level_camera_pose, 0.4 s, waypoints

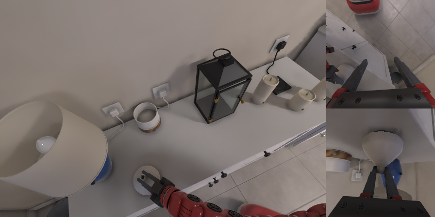R -159 649 96, -74 47 48, -54 0 -84, 21. L -126 571 -167, 0 100 0, -39 0 -92, 80. Camera 736, -10 84 53, 99 12 0
R460662274426547548446500416021 L469643208500600500461500408080

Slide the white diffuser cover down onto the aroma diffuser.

R460630294426547548446500416000
